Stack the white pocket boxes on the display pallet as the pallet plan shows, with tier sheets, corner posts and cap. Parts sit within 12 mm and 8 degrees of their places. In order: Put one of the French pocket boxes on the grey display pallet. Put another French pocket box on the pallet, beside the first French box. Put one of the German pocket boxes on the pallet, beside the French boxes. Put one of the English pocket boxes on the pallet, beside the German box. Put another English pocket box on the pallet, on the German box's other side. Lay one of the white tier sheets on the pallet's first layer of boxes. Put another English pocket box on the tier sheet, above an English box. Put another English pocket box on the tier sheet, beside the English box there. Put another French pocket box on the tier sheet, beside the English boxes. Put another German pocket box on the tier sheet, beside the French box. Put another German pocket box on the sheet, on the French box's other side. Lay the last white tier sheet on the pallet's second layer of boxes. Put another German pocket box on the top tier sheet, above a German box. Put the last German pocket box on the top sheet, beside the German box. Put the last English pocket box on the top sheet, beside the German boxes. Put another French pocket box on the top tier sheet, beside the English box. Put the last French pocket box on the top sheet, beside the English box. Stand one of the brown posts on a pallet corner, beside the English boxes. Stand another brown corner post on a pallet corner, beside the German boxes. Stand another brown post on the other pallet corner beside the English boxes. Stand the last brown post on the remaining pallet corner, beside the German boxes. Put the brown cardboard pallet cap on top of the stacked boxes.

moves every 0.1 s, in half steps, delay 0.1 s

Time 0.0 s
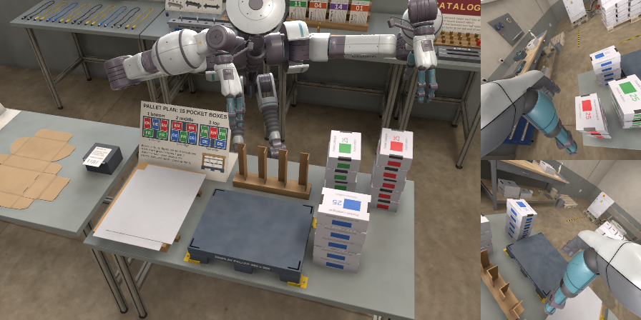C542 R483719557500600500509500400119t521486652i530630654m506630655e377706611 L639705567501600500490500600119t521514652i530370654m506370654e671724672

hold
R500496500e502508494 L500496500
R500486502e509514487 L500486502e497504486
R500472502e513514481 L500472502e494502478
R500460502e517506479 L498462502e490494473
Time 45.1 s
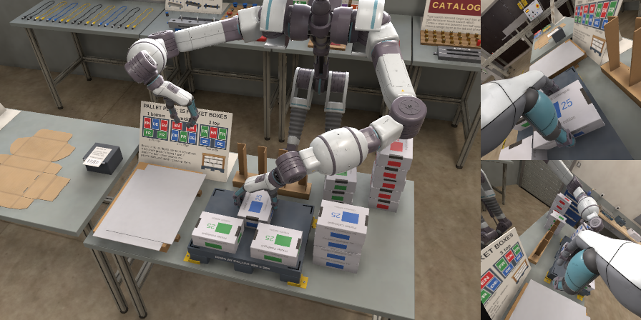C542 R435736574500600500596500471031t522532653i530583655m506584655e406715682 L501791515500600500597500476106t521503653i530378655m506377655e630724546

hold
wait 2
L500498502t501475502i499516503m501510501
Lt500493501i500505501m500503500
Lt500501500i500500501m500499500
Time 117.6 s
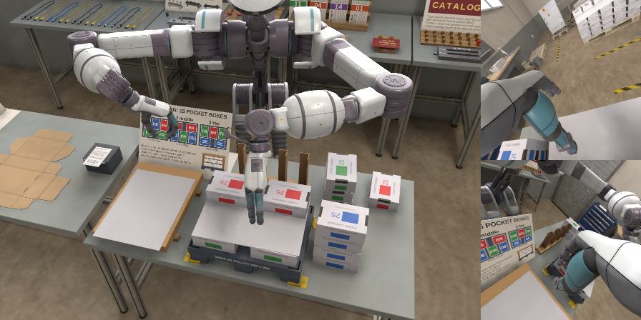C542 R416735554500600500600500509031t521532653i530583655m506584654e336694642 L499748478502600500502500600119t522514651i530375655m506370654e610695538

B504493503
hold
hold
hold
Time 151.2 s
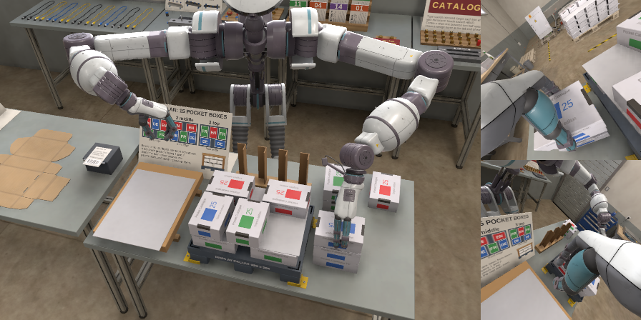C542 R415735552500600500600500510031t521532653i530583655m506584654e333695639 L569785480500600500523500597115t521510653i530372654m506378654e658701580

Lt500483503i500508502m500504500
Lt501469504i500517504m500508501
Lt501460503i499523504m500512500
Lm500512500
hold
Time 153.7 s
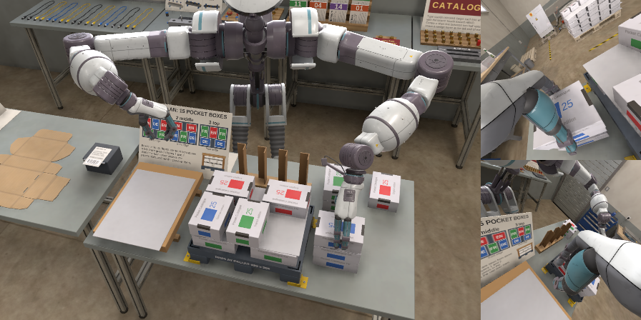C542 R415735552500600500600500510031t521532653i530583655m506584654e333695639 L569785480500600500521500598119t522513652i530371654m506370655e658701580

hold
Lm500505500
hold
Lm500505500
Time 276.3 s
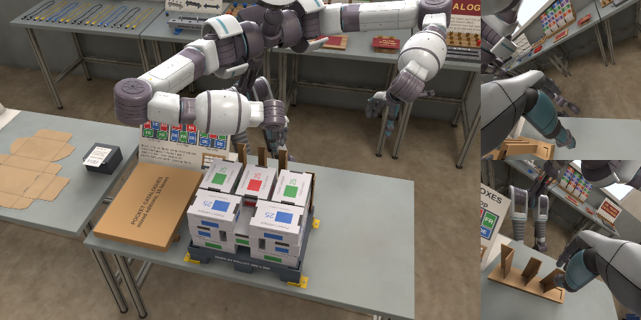C542 R522764566499600500536500593020t522538653i530578655m506578654e409686528 L619749574493600496520497402110t521507653i530377655m506377654e674676643

R515524513500494498500 Lm500496500
R504510506
Re502492500
R500500500 Le500494502
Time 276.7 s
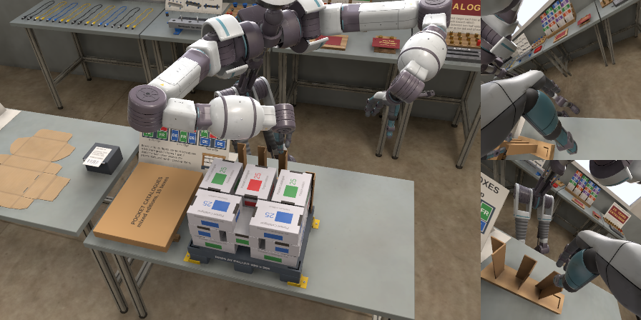C542 R526770570499600500529500596020t522538653i530578655m506578654e418688524 L619749574493600496520497402119t522513652i530370653m506370655e674676643

hold
hold
hold
hold
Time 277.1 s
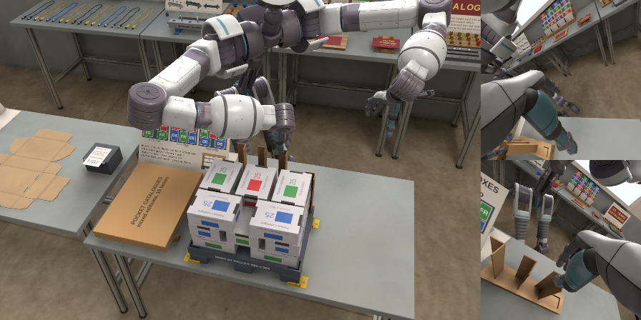C542 R526770570499600500529500596020t522538653i530578655m506578654e418686524 L619749574493600496520497402119t522514652i530370653m506370655e674675643

hold
R498500498 L498500498
hold
hold
hold
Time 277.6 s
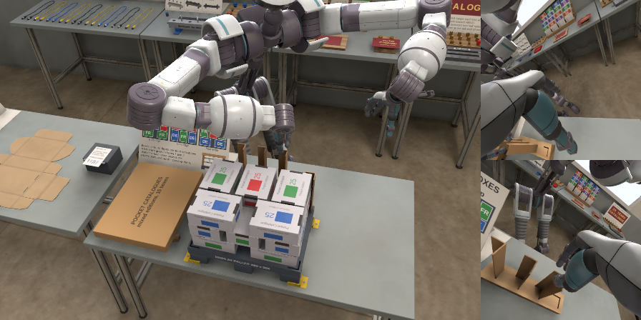C542 R526770569499600500529500596020t522538653i530578655m506578654e417686524 L619749574493600496520497402119t522514652i530370653m506370655e674675643

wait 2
R500506498500498500500
R498512498
R498518498
R500520498
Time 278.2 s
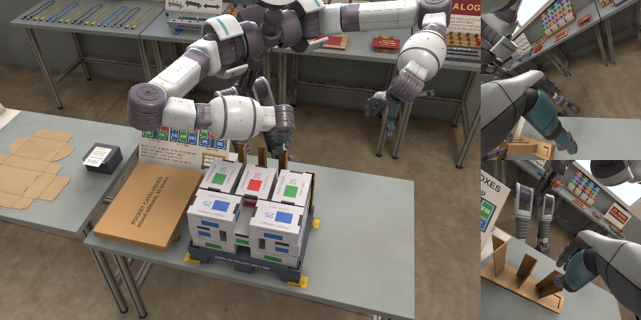C542 R526771569499600500529500596020t522538653i530578655m506578654e418687524 L619749574493600496520497402119t522514652i530370653m506370655e674675643

hold
R500504500
hold
hold
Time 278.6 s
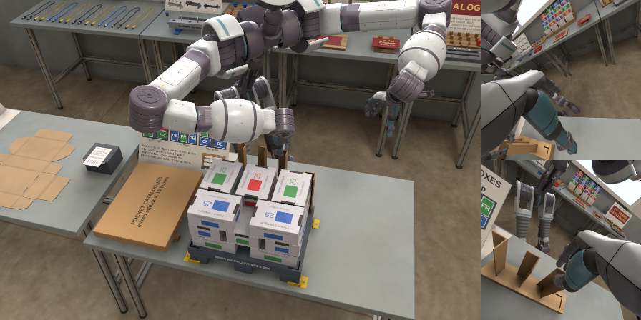C542 R526773569499600501529500596020t522538653i530578655m506578654e418688523 L619749574493600496520497402119t522514652i530370653m506370655e674675643

Rt500503500i500497500m500498500
Rt500506500i500494500m500495500
Rt500506500i500494500m500495500
Rt500505500i500494500m500495500
Rt500505500i500494500m500495500
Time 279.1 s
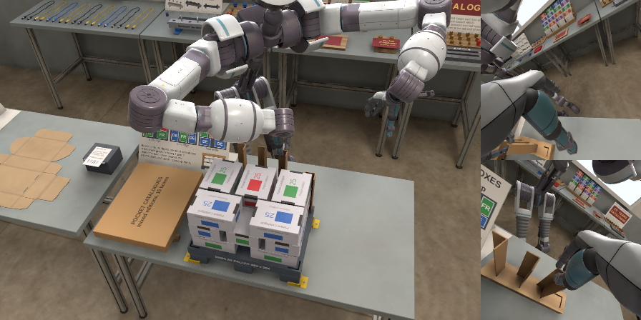C542 R526773569499600500529500596010t522543654i530573655m506574654e418688523 L619749574493600496520497402119t522514652i530370653m506370655e674675643

Rt500505500i500493500m500495500
Rt500505500m500495500
Rt500501499i500497499m500499500
Rt501514495i499490496m500497498
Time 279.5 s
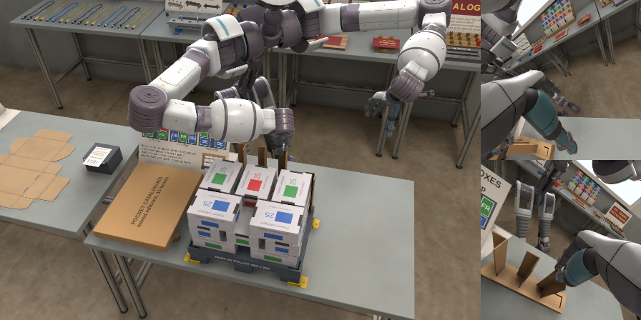C542 R526773569499600500529500596000t522547654i530567656m506568655e418688523 L619749574493600496520497402119t522514652i530370653m506370655e674675643

Rt503526489i499483492m501493496
Rt504534485i499478490m501490495
Rm501490495
Ri499478490
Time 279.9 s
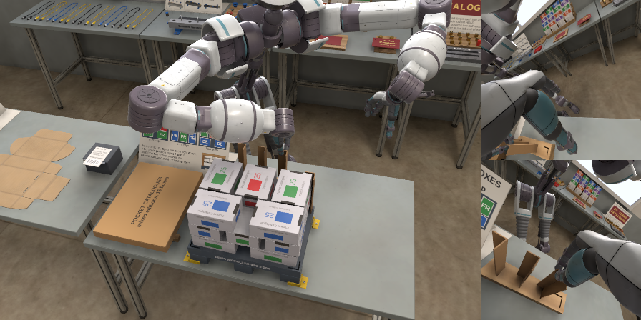C542 R526774569499600501529500596000t522549653i529566655m506568654e418688523 L619749574493600496520497402119t522514652i530370653m506370655e674675643

hold
hold
hold
R500476500
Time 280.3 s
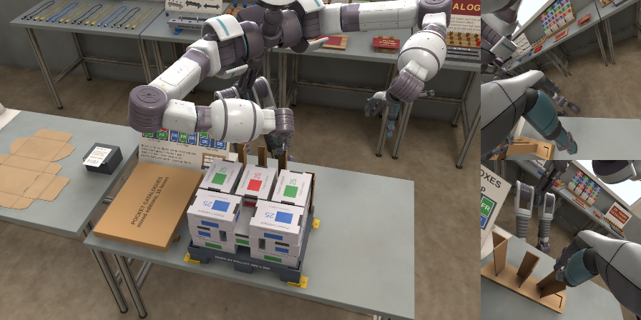C542 R526773569500600501529500596000t523549653i533565655m506567654e418688523 L619749574493600496520497402119t522514652i530370653m506370655e674675643

R500450498
R505422492500502500500
R509408481500506500500e489462509
R521416451500514500500e493464508
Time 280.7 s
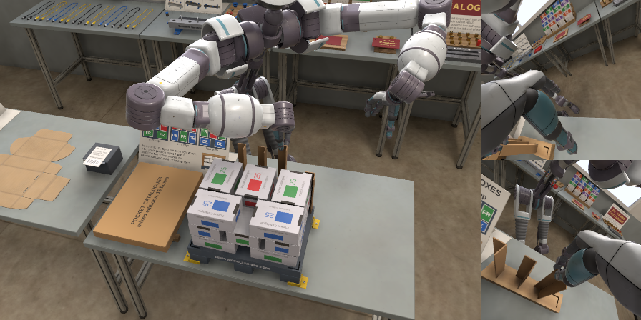C542 R526765568500600501529499596000t523549653i533565655m506568654e416686525 L619749574493600496520497402119t522514652i530370653m506370655e674675643

R533436422500522500500e502474504
R549456401500532502500e512480497
R565468394500536502500e529484488
R588478410500538500500e552482480
